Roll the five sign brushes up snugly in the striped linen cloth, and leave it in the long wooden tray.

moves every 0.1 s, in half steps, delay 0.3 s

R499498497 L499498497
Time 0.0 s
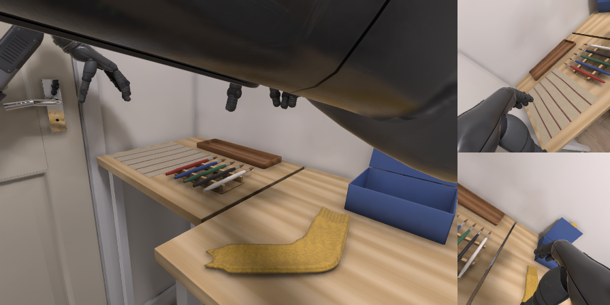C518 R512513360500600500577500564096t515488623i521606624m504606625r487607622l472604602e519495275 L416520430500600500423500436096t515512623i521394624m504394625r487393622l472396602e353527384

hold
Ri501500500r500489501l500498501
Ri502500500m501500500r500458494l502476507
Rm502500500r502436467l506446496
Rm502500500r503448447l507439468
Ri501500500r502476456l504462454
Rl502488463
Rl500500483
Rr500501495l501500495
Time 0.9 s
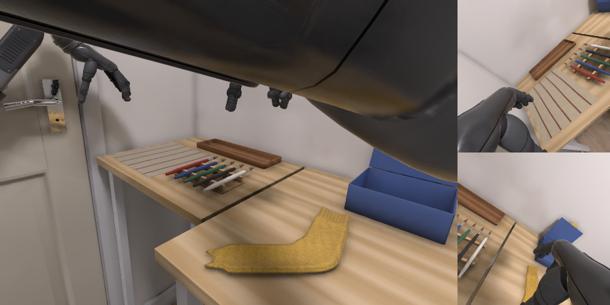C518 R512513360500600500577500564096t515488623i523606624m506606625r489543591l477551598e519495276 L416520430500600500423500436096t515512623i521394624m504394625r487393622l472396602e353527384

Rr500501496
Rl500500499 Li501500500r500511501l500502501
Rl500500499 Li502500500m501500500r500542494l502524507
Lm502500500r502564467l506554496
Lr503552448l507562468
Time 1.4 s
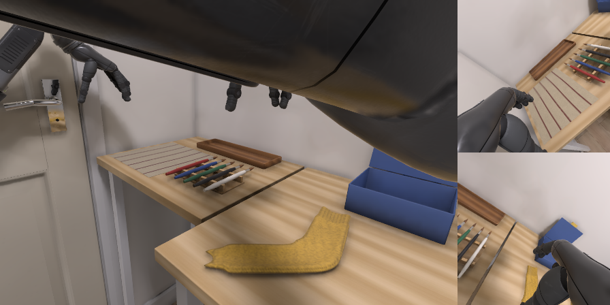C518 R512513360500600500577500564096t515488623i524605624m506606625r490540567l479539560e519495276 L416520430500600500423500436096t515512623i521394624m504394625r487393622l472396602e353527384

Li501500500r502524456l504538454
Ll502512463
Lr500500495l500500484
Lr500499495l501500494
Lr500500498l501500498
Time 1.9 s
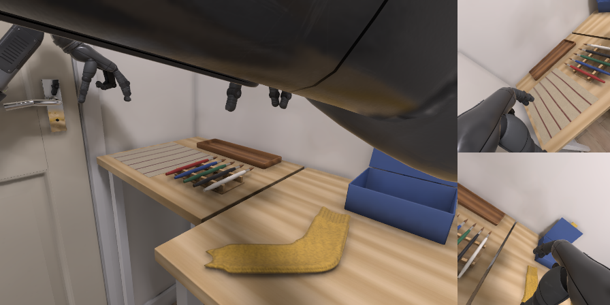C518 R512513360500600500577500564096t515488623i524605624m506606625r490540566l479539560e519495276 L416520430500600500423500436096t515512623i523394624m506394625r490460575l478462577e353527384

R497500498501500503500 Lr500500498
R493502500503498507500 Lr500500499
R487506501507498511500e503500495
R482508503508498517500e504502490
R476510504509498523500e504504490 Lr500500499
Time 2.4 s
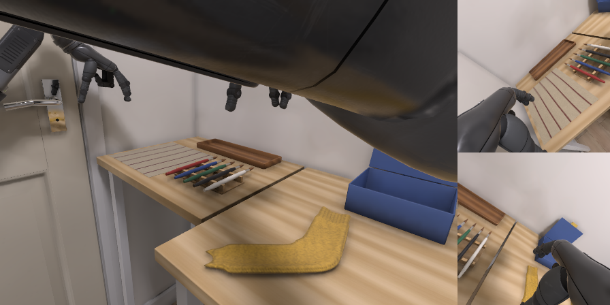C518 R512513360499600500577501564096t515488623i524605624m506606625r490540566l479539560e519495276 L416520430500600500423500436096t515512623i524395624m506394625r490460568l479461560e353527384

R471510505511498528500e503506492
R464512505512498534500e504510486
R455510507513500539500e505510484
R451506507513500546500e506512480
R446500506516502553500e507512478
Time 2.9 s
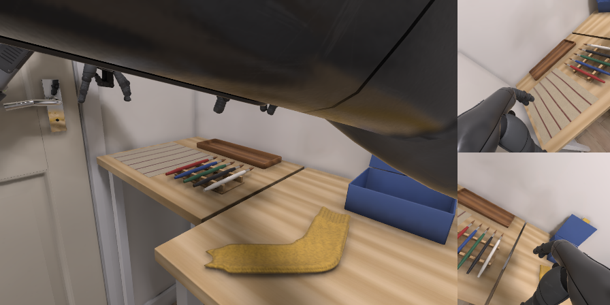C518 R507515362484599506575508566096t515488623i524605624m506606625r490540566l479539560e520496273 L416520430500600500423500436096t515512623i524395624m506394625r490460567l479461560e353527384

R443490504518504558500e507514474
R441484503516508565500e507514474
R441472503515510571500e506514471
R444460503515514578500e508514469
R451446500513516584500e507516467
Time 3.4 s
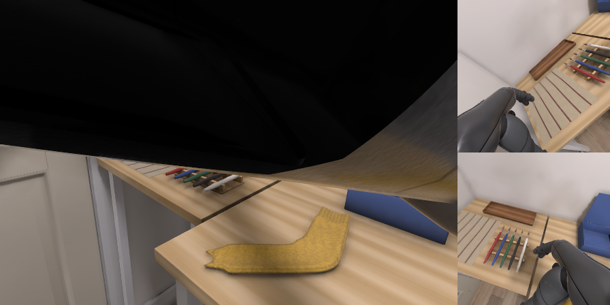C518 R493516365448583517568529567096t515488623i524605624m506606625r490540566l479539560e522499268 L416520430500600500423500436096t515512623i524395624m506394625r490460567l479461560e353527384

R459434498511520592500e506518464
R472420499508522597500e504516464
R488412500504526606500e504516464
R506404502500528613500e502516466
R527404505494530619500e501516468
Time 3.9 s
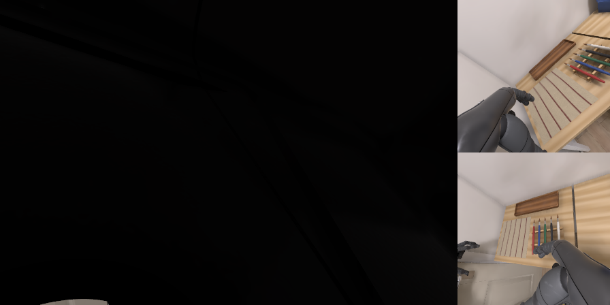C518 R479504366411532533546560565096t515488623i524605624m506606625r490540566l479539560e523502261 L416520430500600500423500436096t515512623i524395624m506394625r490460567l479461560e353527384

R547406508491532627500e501514472
R565420513484532634500e501514477
R580440515479530638500e498514480
R590462519476528643500e497512486
R593494518474526642500e496510491
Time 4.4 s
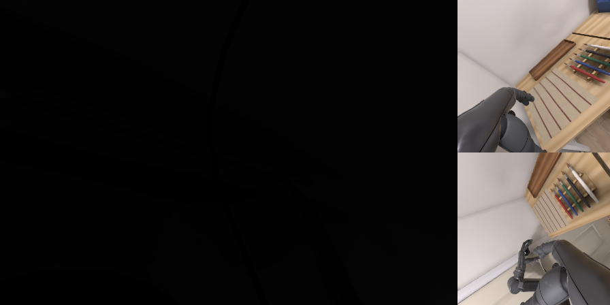C518 R482478369432451555490581558096t515488623i524605624m506606625r490540566l479539560e524506253 L416520430500600500423500436096t515512623i524395624m506394625r490460567l479461560e353527384

R591528517470524644500
R589556513469524643500
R581582503470526642500e499508494
R577608490466532640500
R575628471466538637500
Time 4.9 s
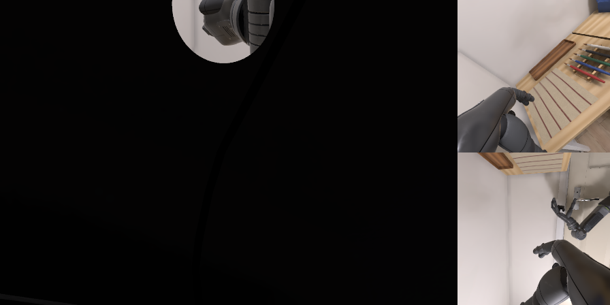C518 R507472375525439575425537555096t515488623i524605624m506606625r490540566l479539560e524508249 L416520430500600500423500436096t515512623i524395624m506394625r490460567l479461560e353527384

R570636449464544624500e503500473
R569636425462546609500
R569618406462544590500
R567600391463540574500
R566580381466536561500
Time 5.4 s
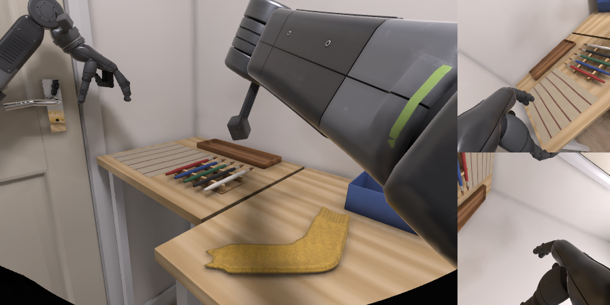C518 R528502371572524565442469576096t515488623i524605624m506606625r490540566l479539560e524509246 L416520430500600500423500436096t515512623i524395624m506394625r490460567l479461560e353527384

R562558376468530551500e503476424
R557540373472526544500e498476421
R546524375475522539500e495472421
R539512378480518535500e493466420
R529504386484514533500e490466425
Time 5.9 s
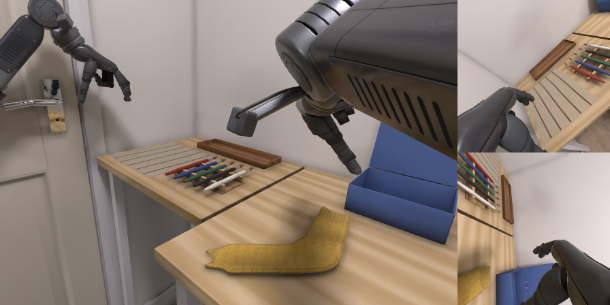C518 R543528343555579527491474596096t515488623i524605624m506606625r490540566l479539560e526505230 L416520429500600500423500436096t515512623i524395624m506394625r490460567l479461560e353527384

R521496392485512531500e487468430
R512488401489512529500
R507484410492510528500
R502482418494508525500
R498482428495506523500
